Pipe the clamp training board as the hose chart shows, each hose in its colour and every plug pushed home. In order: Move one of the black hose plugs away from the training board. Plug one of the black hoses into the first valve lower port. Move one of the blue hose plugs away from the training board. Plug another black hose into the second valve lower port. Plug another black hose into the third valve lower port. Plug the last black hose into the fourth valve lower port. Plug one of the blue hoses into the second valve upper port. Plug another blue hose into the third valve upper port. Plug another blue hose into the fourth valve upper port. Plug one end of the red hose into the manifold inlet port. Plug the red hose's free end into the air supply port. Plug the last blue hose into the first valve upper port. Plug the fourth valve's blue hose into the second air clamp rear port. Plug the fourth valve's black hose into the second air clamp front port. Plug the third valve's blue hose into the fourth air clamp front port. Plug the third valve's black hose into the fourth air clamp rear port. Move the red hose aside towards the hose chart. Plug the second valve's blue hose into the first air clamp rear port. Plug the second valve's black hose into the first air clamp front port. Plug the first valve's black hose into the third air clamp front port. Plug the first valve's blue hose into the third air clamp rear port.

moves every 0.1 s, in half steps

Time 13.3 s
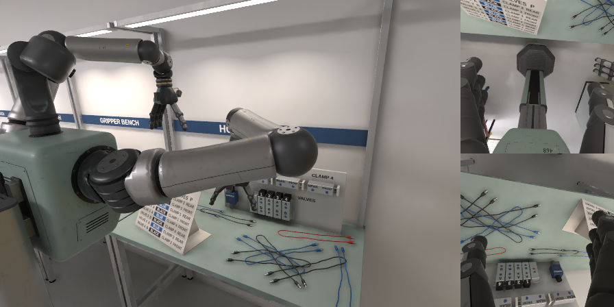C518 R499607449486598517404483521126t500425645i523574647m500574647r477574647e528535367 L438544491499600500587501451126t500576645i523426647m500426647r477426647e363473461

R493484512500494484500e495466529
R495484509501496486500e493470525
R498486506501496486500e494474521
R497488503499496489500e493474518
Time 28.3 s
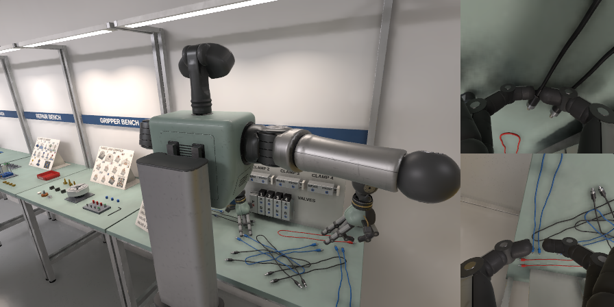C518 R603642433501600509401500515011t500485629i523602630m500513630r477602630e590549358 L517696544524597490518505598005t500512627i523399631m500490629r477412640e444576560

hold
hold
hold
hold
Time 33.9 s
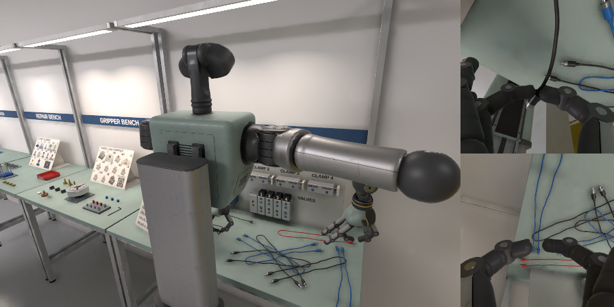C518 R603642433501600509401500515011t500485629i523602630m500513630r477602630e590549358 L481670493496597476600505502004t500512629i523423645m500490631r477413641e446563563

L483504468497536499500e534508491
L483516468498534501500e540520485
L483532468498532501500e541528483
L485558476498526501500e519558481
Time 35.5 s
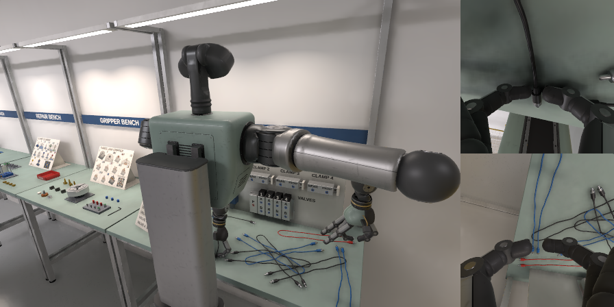C518 R603642433502600509401500515011t500485629i523602630m500513630r477602630e590549358 L476695485487597477596506471012t500515629i523396628m500486630r477398629e450588554

L501468497
L499456498t500499500
L498454501t500499500
L496472502
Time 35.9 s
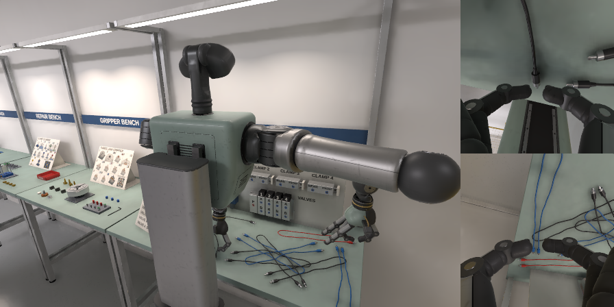C518 R603642433501600509401500515011t500485629i523602630m500513630r477602630e590549358 L476686485488597477596505471012t500515629i523397629m500486630r477398629e450583556

L497490499
hold
hold
hold
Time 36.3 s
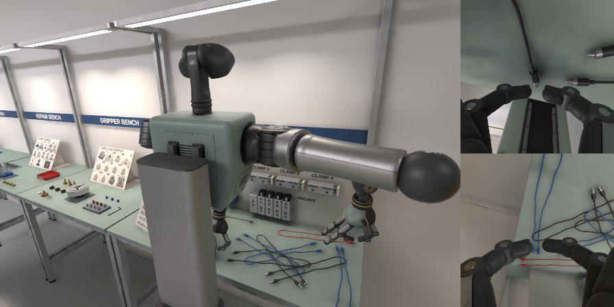C518 R603642433501600509401500515011t500485629i523602630m500513630r477602630e590549358 L476686485488597477596505471012t500515629i523397629m500486630r477398629e450582556

hold
hold
hold
hold
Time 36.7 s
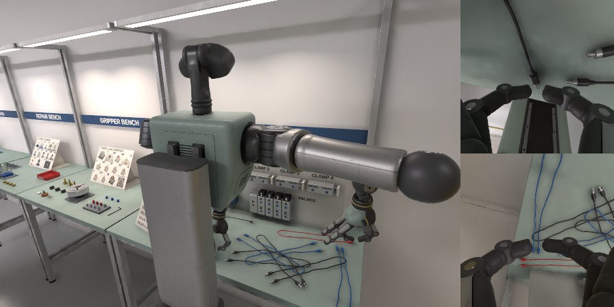C518 R603642433501600509401500515011t500485629i523602630m500513630r477602630e590549358 L476686485488597477596505471012t500515629i523397629m500486630r477398629e450582556

hold
hold
hold
hold
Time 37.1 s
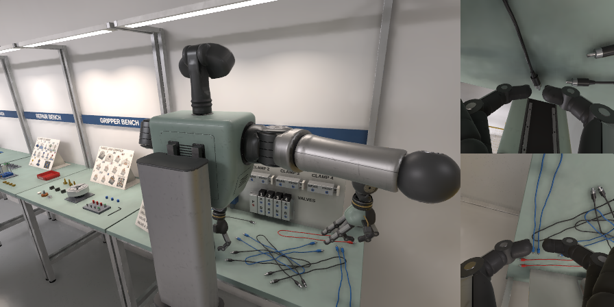C518 R603642433501600509401500515011t500485629i523602630m500513630r477602630e590549358 L476686485488597477596505471012t500515629i523397629m500486630r477398629e450582556

hold
hold
hold
hold
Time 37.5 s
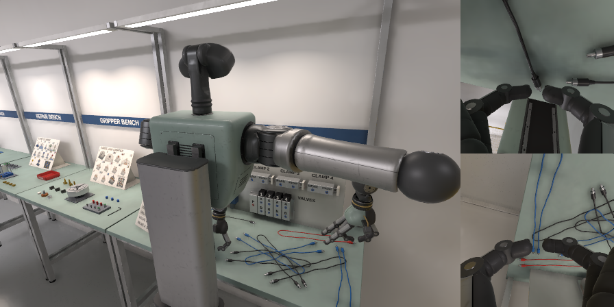C518 R603642433501600509401500515011t500485629i523602630m500513630r477602630e590549358 L476686485488597477596505471012t500515629i523397629m500486630r477398629e450582556

hold
hold
hold
hold
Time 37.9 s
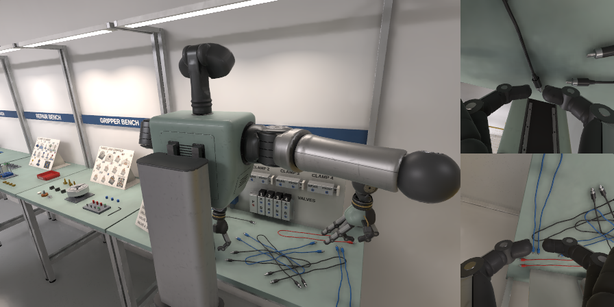C518 R603642433501600509401500515011t500485629i523602630m500513630r477602630e590549358 L476686485488597477596505471012t500515629i523397629m500486630r477398629e450582556

hold
hold
hold
hold
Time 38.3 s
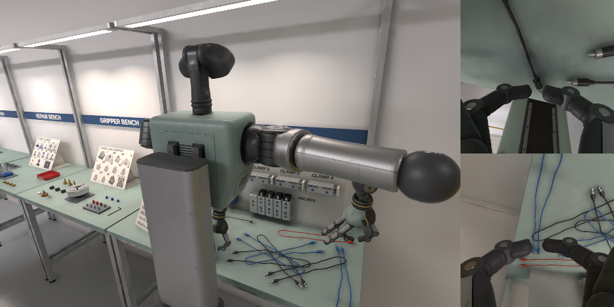C518 R603642433501600509401500515011t500485629i523602630m500513630r477602630e590549358 L476686485488597477596505471012t500515629i523397629m500486630r477398629e450582556

hold
hold
hold
hold
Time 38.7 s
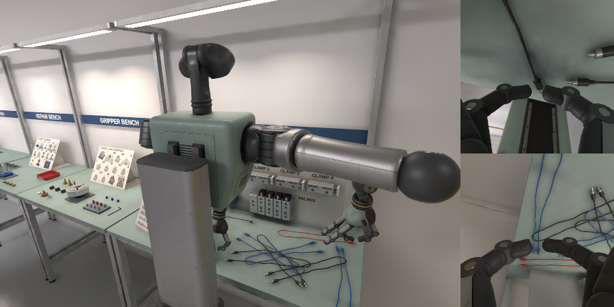C518 R603642433501600509401500515011t500485629i523602630m500513630r477602630e590549358 L476686485488597477596505471012t500515629i523397629m500486630r477398629e450582556

hold
hold
hold
hold
